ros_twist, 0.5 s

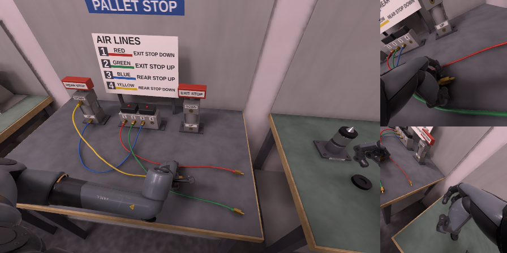R 431 -346 269, 0 0 -100, 90 44 1, 15, tips 17 24 108, 26 68 109, 6 44 75, -13 40 67. L 442 152 -2, 6 -18 -98, -91 -41 1, 13, tips 17 -26 107, 26 -67 108, 6 -43 74, -13 -40 67. Base. Head 14 44. Camera 129 20 618, 70 17 -69, 24 -97 0

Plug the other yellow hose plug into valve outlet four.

right_twist: {linear: {x: 0.000, y: 0.000, z: 0.000}, angular: {x: 0.00, y: 0.00, z: 0.00}}
right_gripper: {position: 0.015}
right_thumb: {thumb_x: 0.000, thumb_y: 0.000, thumb_z: 0.000}
right_index: {index_x: 0.000, index_y: 0.000, index_z: 0.000}
right_middle: {middle_x: 0.000, middle_y: 0.000, middle_z: 0.000}
right_ring: {ring_x: 0.000, ring_y: 0.000, ring_z: 0.000}
left_twist: {linear: {x: 0.000, y: 0.000, z: 0.000}, angular: {x: 0.00, y: 0.00, z: 0.00}}
left_gripper: {position: 0.005}
left_thumb: {thumb_x: -0.001, thumb_y: -0.006, thumb_z: 0.000}
left_index: {index_x: 0.000, index_y: 0.016, index_z: 0.000}
left_middle: {middle_x: 0.000, middle_y: 0.000, middle_z: 0.000}
left_ring: {ring_x: 0.000, ring_y: 0.000, ring_z: 0.000}
cmd_vel: {linear: {x: 0.000, y: 0.000}, angular: {z: 0.000}}
head: {pan: 0.00, tilt: 0.00}
